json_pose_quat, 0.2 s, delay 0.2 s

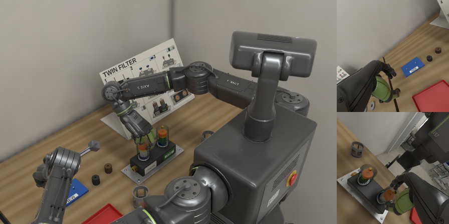R 462 -31 954, 0 0 -100, -98 -20 0, 42, tips 16 18 124, 23 76 125, 6 75 125, -10 43 56, -22 42 51. L 443 317 1024, 1 0 -100, -100 1 -1, 35, tips 15 -22 124, 24 -72 125, 7 -72 126, -10 -40 66, -21 -39 60. Base. Camera -261 610 1862, 53 -57 -62, -73 -68 1
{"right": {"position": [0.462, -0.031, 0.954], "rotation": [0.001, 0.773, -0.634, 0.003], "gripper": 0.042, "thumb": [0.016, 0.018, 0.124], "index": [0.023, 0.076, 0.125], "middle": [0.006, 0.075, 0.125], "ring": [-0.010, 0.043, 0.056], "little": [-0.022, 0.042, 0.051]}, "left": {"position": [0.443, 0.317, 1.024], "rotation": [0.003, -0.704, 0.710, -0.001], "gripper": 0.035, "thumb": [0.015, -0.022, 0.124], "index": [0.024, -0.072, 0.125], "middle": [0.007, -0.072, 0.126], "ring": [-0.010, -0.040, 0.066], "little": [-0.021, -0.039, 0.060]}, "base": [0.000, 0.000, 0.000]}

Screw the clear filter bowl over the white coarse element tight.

{"right": {"position": [0.464, -0.032, 0.954], "rotation": [-0.001, 0.422, -0.907, -0.001], "gripper": 0.027, "thumb": [0.019, 0.034, 0.121], "index": [0.022, 0.065, 0.123], "middle": [0.006, 0.066, 0.123], "ring": [-0.010, 0.042, 0.056], "little": [-0.021, 0.041, 0.051]}, "left": {"position": [0.443, 0.316, 1.023], "rotation": [0.003, -0.704, 0.710, 0.000], "gripper": 0.036, "thumb": [0.015, -0.021, 0.124], "little": [-0.021, -0.039, 0.059]}}
